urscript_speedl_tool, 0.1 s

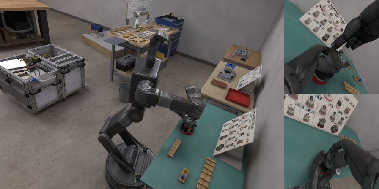R 544 894 1088, 0 100 0, 57 0 -82, 16, tips 8 30 125, 25 60 126, 6 63 126, -9 41 58, -23 41 53. L 508 944 1064, -5 8 -100, -100 0 5, 58, tips 19 -15 128, 26 -90 128, 3 -87 131, -13 -118 118, -31 -109 99. Base. Camera 1840, 8 56 82, 99 -14 0

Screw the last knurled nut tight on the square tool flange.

speedl(in_tool([0.000, 0.000, 0.000, 0.00, 0.00, 0.00]), a=5) # right
rq_move(253) # right
set_thumb([0.008, 0.049, -0.020]) # right
set_index([0.001, -0.018, -0.010]) # right
set_middle([0.000, -0.028, -0.009]) # right
set_ring([-0.001, 0.004, -0.028]) # right
set_little([0.004, 0.008, -0.021]) # right
speedl(in_tool([0.000, 0.000, 0.000, 0.00, 0.00, 0.00]), a=5) # left
rq_move(140) # left
set_thumb([0.000, 0.000, 0.000]) # left
set_index([0.000, 0.000, 0.000]) # left
set_middle([0.000, 0.000, 0.000]) # left
set_ring([0.000, 0.000, 0.000]) # left
set_little([0.000, 0.000, 0.000]) # left
set_base([0.000, 0.000, 0.00])
